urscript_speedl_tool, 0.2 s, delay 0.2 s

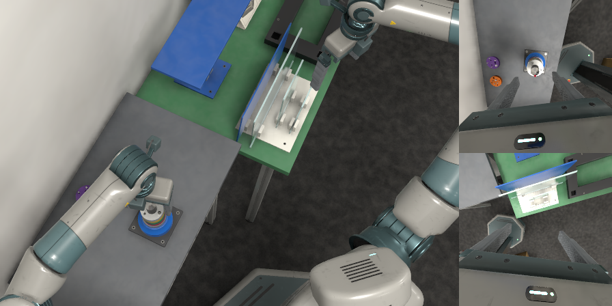R 314 1073 649, 0 100 0, 76 0 66, 128. L -133 1178 327, 0 100 0, 98 0 -18, 90. Base. Camera 1373, 5 93 37, 100 -5 0

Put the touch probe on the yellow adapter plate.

speedl(in_tool([0.000, -0.004, -0.001, 0.00, 0.00, 0.00]), a=5) # right
rq_move(0) # right
speedl(in_tool([-0.099, -0.007, -0.042, 0.00, 0.00, 0.00]), a=5) # left
rq_move(76) # left
set_base([0.000, 0.000, 0.00])
